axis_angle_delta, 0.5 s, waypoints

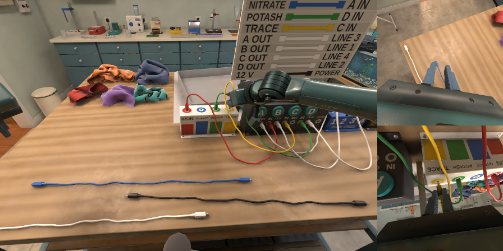R 636 -194 987, 74 20 -64, -26 97 0, 12. L 397 390 1065, 31 45 -84, 81 -59 -2, 22. Base. Camera 115 -5 1299, 78 -4 -62, -6 -100 0

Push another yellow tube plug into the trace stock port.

right position: 0.0 0.1 -1.9; rotation: -0.99 -0.12 0.09 0.1; gripper: 0.0
left position: 0.0 0.0 0.0
